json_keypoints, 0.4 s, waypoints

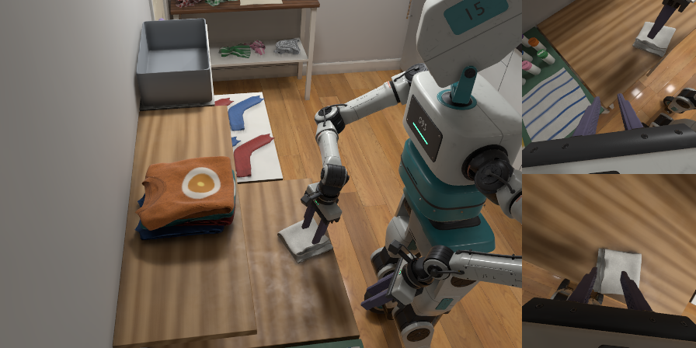R 438 11 856, 17 -7 -98, 31 -94 12, 54. L 350 309 912, 41 -29 -86, -58 -82 0, 40. Base. Camera 751 1005 2006, -11 -74 -66, -99 15 0
{"right": {"points": [417.5, 20.0, 973.6, 426.4, 46.1, 851.1, 449.2, -23.6, 860.2]}, "left": {"points": [301.1, 344.0, 1015.8, 333.0, 284.7, 912.0, 367.5, 333.7, 911.9]}, "base": [0.0, 0.0, 0.000]}

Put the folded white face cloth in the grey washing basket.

{"right": {"points": [430.8, -108.8, 936.4, 446.1, -45.4, 829.1, 472.8, -113.5, 818.2]}, "left": {"points": [301.1, 344.1, 1015.8, 333.0, 284.8, 912.0, 367.5, 333.8, 911.9]}}
